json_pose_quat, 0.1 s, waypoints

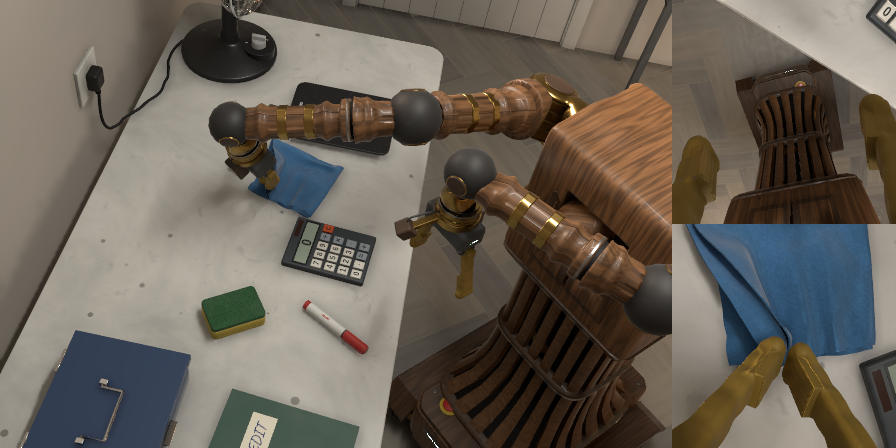R 504 -443 796, -42 -6 -91, -15 99 1, 1. L 426 -62 919, 0 0 -100, 0 -100 0, 100. Camera 1096 444 1965, -42 -48 -77, -82 56 10
{"right": {"position": [0.504, -0.443, 0.796], "rotation": [0.216, 0.072, -0.974, 0.013], "gripper": 0.001}, "left": {"position": [0.426, -0.062, 0.919], "rotation": [0.001, -1.000, 0.000, 0.000], "gripper": 0.100}}

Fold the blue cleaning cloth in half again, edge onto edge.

{"right": {"position": [0.505, -0.446, 0.794], "rotation": [0.160, 0.124, -0.979, -0.002], "gripper": 0.000}, "left": {"position": [0.425, -0.063, 0.920]}}
